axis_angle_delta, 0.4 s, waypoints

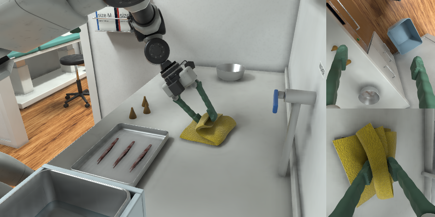R 661 -382 940, 45 -45 -78, 51 -58 63, 26. L 355 18 1186, 0 0 -100, 0 100 0, 124. Camera 270 -977 1318, 35 83 -44, 92 -40 -3

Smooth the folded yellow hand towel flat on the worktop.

right position: 0.2 -0.2 0.3; rotation: 0.71 0.71 -0.02 0.3; gripper: 4.2
left position: 0.0 0.0 0.0
